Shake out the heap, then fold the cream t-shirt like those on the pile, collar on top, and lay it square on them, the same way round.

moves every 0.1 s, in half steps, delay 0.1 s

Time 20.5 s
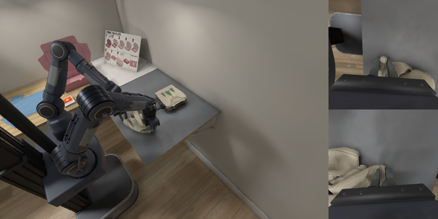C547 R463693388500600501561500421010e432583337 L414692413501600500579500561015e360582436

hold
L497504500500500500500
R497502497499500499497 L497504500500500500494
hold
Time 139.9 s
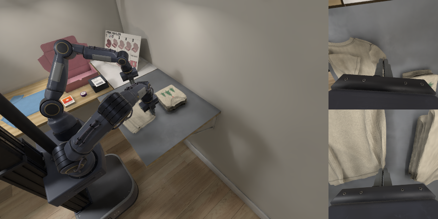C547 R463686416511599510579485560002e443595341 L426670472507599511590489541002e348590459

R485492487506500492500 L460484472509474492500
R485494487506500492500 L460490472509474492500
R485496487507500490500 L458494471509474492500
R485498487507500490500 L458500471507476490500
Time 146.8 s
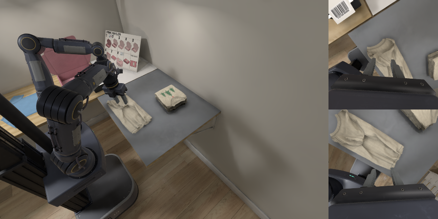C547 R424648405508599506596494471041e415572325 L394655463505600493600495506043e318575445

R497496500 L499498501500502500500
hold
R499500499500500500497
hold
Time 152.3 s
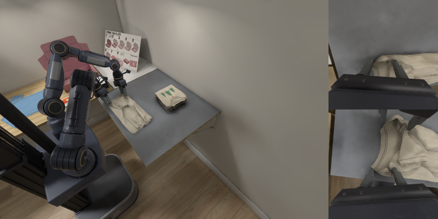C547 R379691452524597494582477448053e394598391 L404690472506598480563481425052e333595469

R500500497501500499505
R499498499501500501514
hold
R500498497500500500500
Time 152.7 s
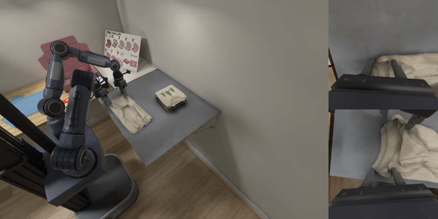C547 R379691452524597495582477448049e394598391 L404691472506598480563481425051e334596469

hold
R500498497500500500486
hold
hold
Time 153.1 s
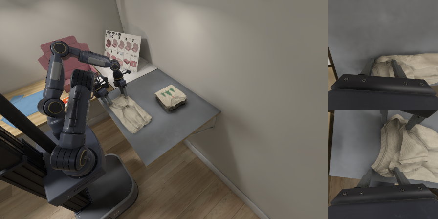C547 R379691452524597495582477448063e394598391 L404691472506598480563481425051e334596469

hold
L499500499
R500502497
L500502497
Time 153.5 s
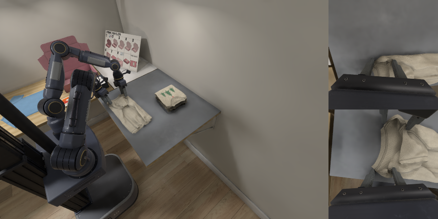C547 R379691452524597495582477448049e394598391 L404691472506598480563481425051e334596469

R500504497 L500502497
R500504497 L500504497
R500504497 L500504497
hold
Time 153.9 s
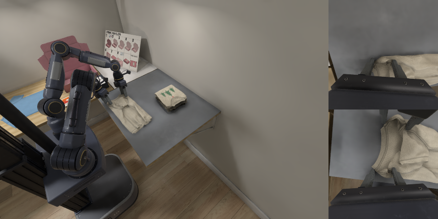C547 R379692452524597495582477448049e394599392 L404692472506598480563481425051e334596469

L500502497
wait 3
L500502497500500500500
R500502497
hold
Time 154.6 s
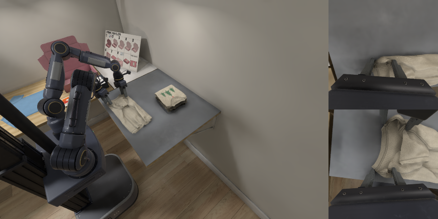C547 R379692452523597495582478448049e395599392 L405692471506598481563481424051e334596469

hold
R503502494499500499490 L502502493500500500490
R507502493499500499490 L505502490500500500490
R509502492500500500490 L507500487499500499490
R510502490501500499490 L507500485
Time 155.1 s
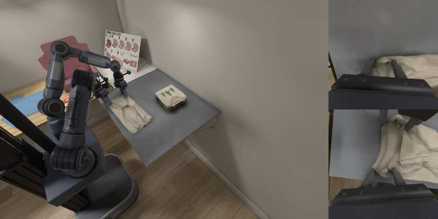C547 R379692452523597495582477448047e395598391 L405692471505598481563482425052e335596469

R509498492501500499490 L507500485
R507498493499500499490 L503500492500500500490
R509498495499500499490 L504498493500500500490
R507498496 L506498492500500500490
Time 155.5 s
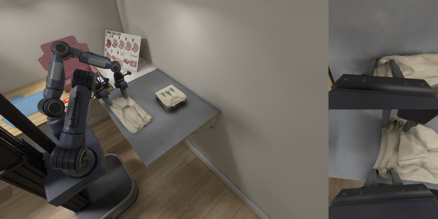C547 R381692450524597495582477448039e396598390 L406692469506598481563481425042e335596469

R507496493500500500490 L505498490500500500490
R506496494500500500490 L503498492500500500490
R504498496500500500490 L502498493500500500490
L502498496501500499490
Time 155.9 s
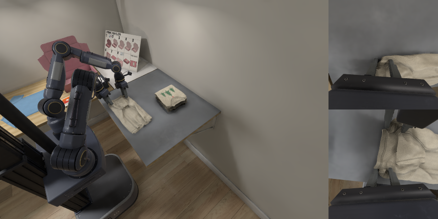C547 R382692450524597495582477448030e397597390 L407692468505598480563481425032e336596469

L500498497501500499490
R500500497501500501490 L500498497500500500490
R500500497501500501490 L499500499500500500490
R500498497500500500490 L499500499500500500494
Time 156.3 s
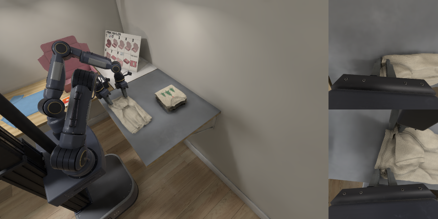C547 R383692450524597495582477448020e397597390 L407692468506598481563481425013e336596468

L499500499500500500495
R499498499500500500495
R499500499501500499495
R499500499501500499495
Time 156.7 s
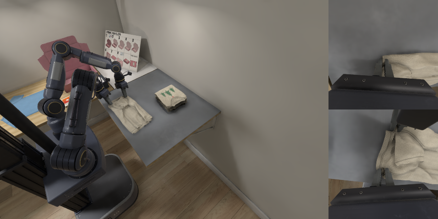C547 R383692450524597495582477448010e397597390 L407692468506598480563481425006e336596469

R500498497500500500500 L499500499500500500490
R500498497
hold
hold
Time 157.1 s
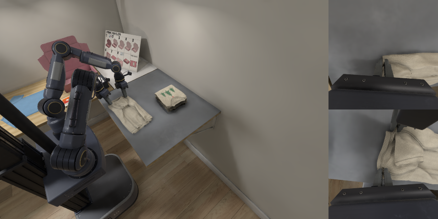C547 R383692450524597495582477448005e397597390 L407692468506598480563481425005e336596469

R499488496500500500490 L500488497
R502476493 L500474494
R505462490 L503458492
R507452487 L507452487
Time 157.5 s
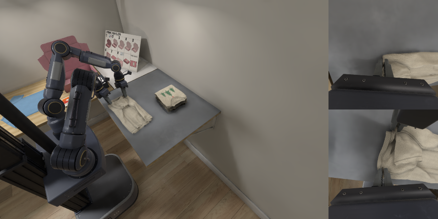C547 R383689449524597495582477448004e397596389 L407690468506598480563481425005e335595468

R510444485504504502500 L513444485504500502500
R513440479507506502500 L516442479506498503500
R519438471507508502500 L521438472506498503500
R522442468507508502500 L523440469504498502500
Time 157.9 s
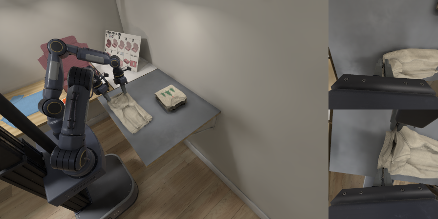C547 R385679447523597497581479446004e399589382 L409679465505598482563483425005e335591464

R525450465507508502500 L525448468506500503500
R526458464508510503500 L525458465507500504500
R528460463511510506500 L529462461510498505500
R529464461513510507500 L532464458511498506500
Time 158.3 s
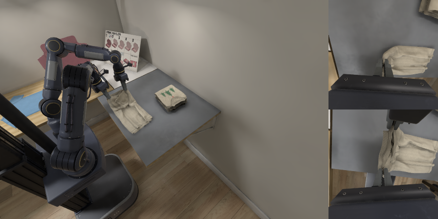C547 R390668440522598501578483440004e403581371 L415668459503599486564487424005e338587459

R534464457514512509500e533474427 L535464456513498507500
R537468454514512509500 L535470456513498507500
R538474453514512509500 L536476457513498507500
R537480451514512509500 L536480457515498507500
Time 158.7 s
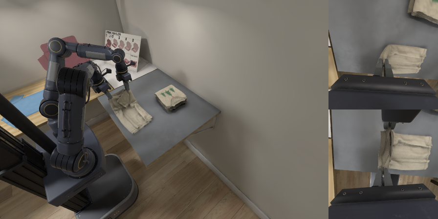C547 R397661432516598509574494433004e409576356 L422661450499600494566496425005e346586454

R537490451514512509500 L537486454515498507500
R535496453515510510500 L534494451515498507500
R535502453517510512500 L532502453515498507500
R535506456517510512500 L532504453517498509500
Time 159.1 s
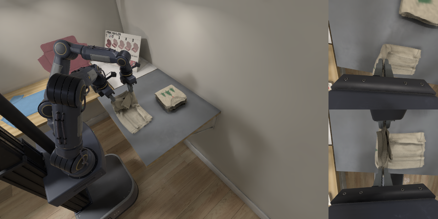C547 R405659422511598519568506427004e412572340 L430659441493600504567508426005e357587448

R537510454517512512500 L535510453517498509500
R537514454515512513500 L537516454517498509500
R534518457514510512500 L532520458515498507500
R529520464512508510500 L526520464513498507500
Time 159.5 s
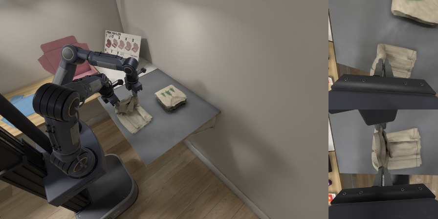C547 R413661413504595529561521424004e412570325 L437661431486598515567521429005e370591439

R521518472510506507500 L521516472510500505500
R513512479507504504500 L515512481508500503500
R506506489504502502500 L505506490
hold
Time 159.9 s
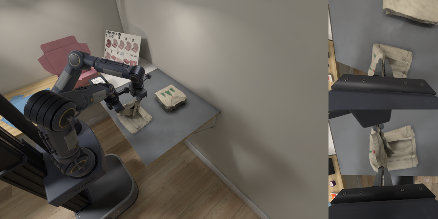C547 R418665407500593536556530423004e411570318 L442664425482596523567529431005e378595432

hold
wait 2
R497500500
R496500501 L497498503
R494500503
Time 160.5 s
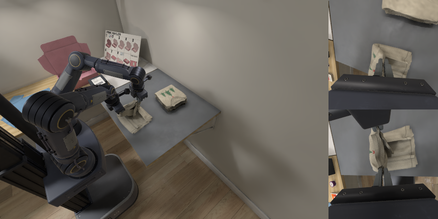C547 R419665406500593537556531423004e411570318 L442665425482596523567529431005e378595432

hold
hold
hold
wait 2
R503504494503502503500 L502502496501500501500
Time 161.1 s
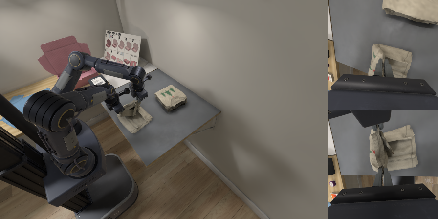C547 R418665407500593537556531423004e411570318 L442665425482596523567529431005e378595432

R507508487504504504500 L506508489504500504500
R512514481507504507500 L513514482508498506500
R516518479510504507500 L516518476511498506500
R518522478512506510500 L518522475513500505500
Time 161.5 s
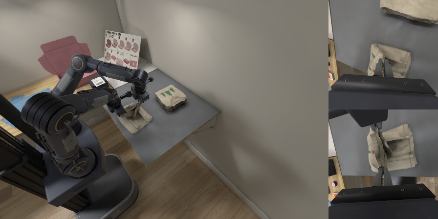C547 R420668404497592540553535423004e411571316 L445667423479594526566534433005e382598429

R518524478512506510500 L518524478513500505500
R518526478511506512500 L518526478513498507500
R515526481511504512500 L518528478513498507500
R515530481511506512500 L516530479513500507500
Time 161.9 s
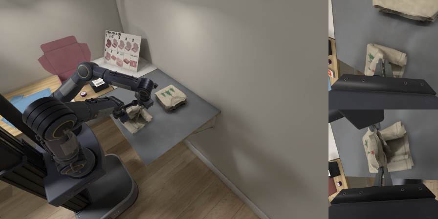C547 R425673399492587548547546424004e413572313 L449672418474590534565543437005e389604421

R515532481511506509500 L512530481513500507500
R512534483511504509500 L512532481511500506500
R509532486510504510500 L510534485513500505500
R506532489510502510500 L510532488511500506500
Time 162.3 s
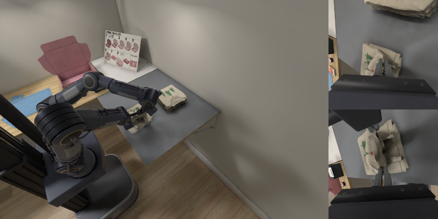C547 R428680396487583555541555427004e419575310 L452679414470586542563551441005e395613412

R505530490508500506500 L506530492508500506500
R504522493506500503500 L503524494506500503500
R502516496504500502500 L499518499504500502500
L497508500
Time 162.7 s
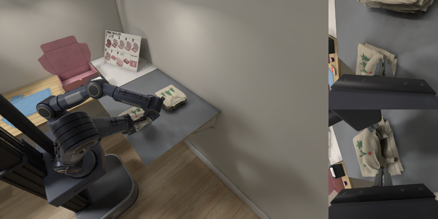C547 R429686394484579559538560429004e428581308 L454685412467582546561556444005e399621406

hold
L497498500
hold
hold
R499500499503500503500 L499498499503500503500
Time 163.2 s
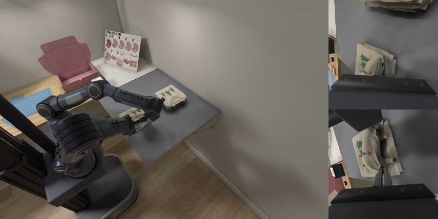C547 R429686394484579560538561430004e429582307 L454686412467582547561556444005e399622406

R500500497504498504500 L499498496506500506500
R503500494506498506500 L500500494507500504500
R500500494507498504500 L499500496507500504500
R500500494507500504500 L500500497507500504500
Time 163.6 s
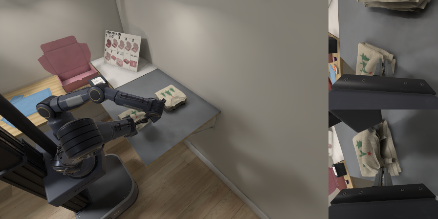C547 R430687393481576562536564432004e431584305 L454686411465579549559560446005e400626403

R502498496507500504500 L499500496507500504500
hold
L499498499501500501500
hold
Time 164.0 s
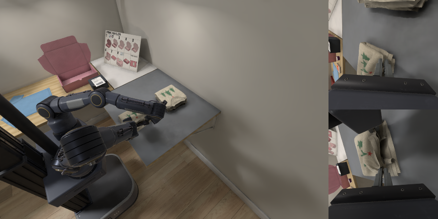C547 R431687392479574564535567435004e433587301 L455686410462577552558563448005e401630399

R497500500
L496498501
hold
R497496500500500500515 L496496501500500500515
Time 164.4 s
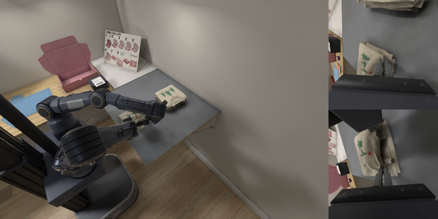C547 R431687392479574564535567435004e433587301 L455686410462577552557564448005e401631398

R497494500500500500509 L496494501500500500508
R497492500500500500522 L496492501500500500521
R497492500 L497490500
R497492500 L497490500
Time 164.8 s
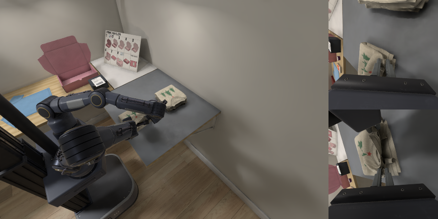C547 R430686392479574564535567435013e432586301 L455685410462577552557563448013e401631399

hold
hold
hold
R499498501
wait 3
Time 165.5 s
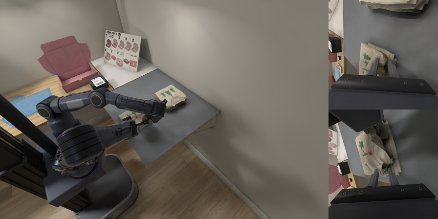C547 R431685392479574564535567435026e431586301 L455685410462577552557564448026e401631398

R500496494499500499500 L502496496500500497504
R503492489497500497505 L505494490497500494500
R509490483496500496500 L509488483496502493500
R510486482493502496500 L509484480495502491506
R512482481489502491500 L510482479492502488500
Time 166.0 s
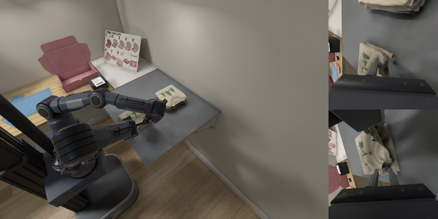C547 R432684390480575563536565433026e428584300 L456683409465578551559561447030e401630397

R510480482486500488507 L509478480489500488506
R510476482485500487500 L509474483486500488500
R510474482485500487505 L509472483483500488504
R509474486485500487500 L506470486485500487500
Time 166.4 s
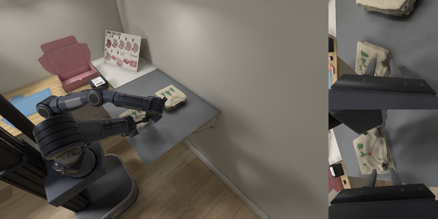C547 R435680386486582556540556428037e419577303 L459680404471584545563552443038e400626398

R506476489486500488500 L503474489486500488500
R504480493489500491500 L503478494489502491500
R502484496493500493500 L500486497492500494500
L499492499
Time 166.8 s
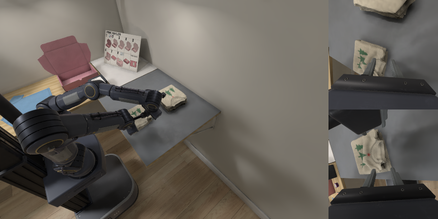C547 R436675384493587548544546423042e411573304 L460674402478590537566542438042e398619402

R499496499499500499505 L497496500499500499505
hold
hold
L497498503500500500497
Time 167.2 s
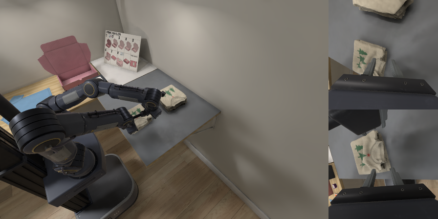C547 R437674383495588547545544422042e409572304 L461673402479591535567539437047e397617403

R496498501500500500505
R497498500500500500497
hold
hold
